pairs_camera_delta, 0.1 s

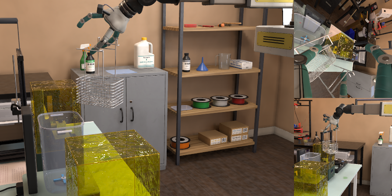R -184 -199 1220, -73 58 36, -10 -61 78, 112, tips 0 -67 147, 61 35 147, -46 29 146. Camera 650, 0 -97 -24

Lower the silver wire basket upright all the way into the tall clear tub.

position x=-16 y=+4 z=-17 rotation rx=-0.7 ry=+9.6 rz=+2.7 grip=-15 thumb thumb_x=+0 thumb_y=+7 thumb_z=+1 index index_x=+0 index_y=+0 index_z=+0 middle middle_x=+7 middle_y=-7 middle_z=-1
